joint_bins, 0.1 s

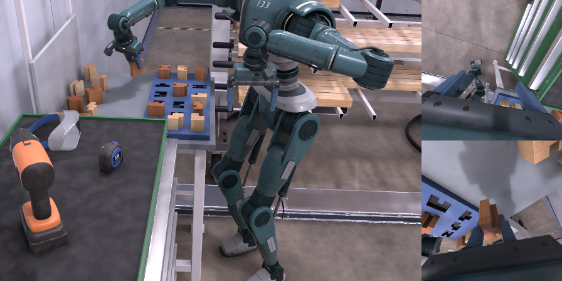R joints 79 53 -90 87 -96 106 2, 430 -361 106, -35 -23 -91, 54 -84 0, 32. L joints 109 88 -96 133 -81 99 -64, 301 340 234, 0 0 -100, 94 -34 0, 110. Torso joints 460. Base. Camera 915 1345 825, -38 -77 -52, -91 42 4

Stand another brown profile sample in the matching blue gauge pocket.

126 131 130 131 134 127 143 62 128 128 128 128 128 128 128 255 128 128 128 128
